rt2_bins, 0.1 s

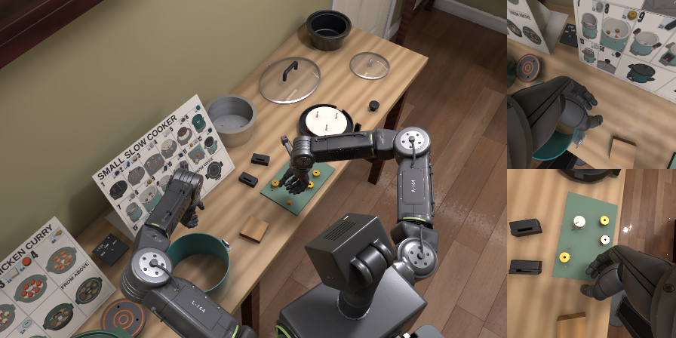R 541 -205 91, 23 59 -77, -10 -78 -62, 19, tips 12 23 104, 18 55 105, 4 55 106, -11 55 102, -23 57 92. L 573 88 161, 2 -59 -81, -19 -79 58, 19, tips 13 -23 104, 18 -55 106, 3 -55 106, -10 -56 102, -23 -58 92. Base. Camera -167 393 1399, 50 -34 -80, -57 -82 0

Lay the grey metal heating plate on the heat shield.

0 128 128 128 128 128 128 194 128 128 128 128 128 128 128 128 128 128 128 128 128 128 128 128 128 128 128 128 128 195 128 128 128 128 128 128 128 128 128 128 128 128 128 128 128 119 148 123
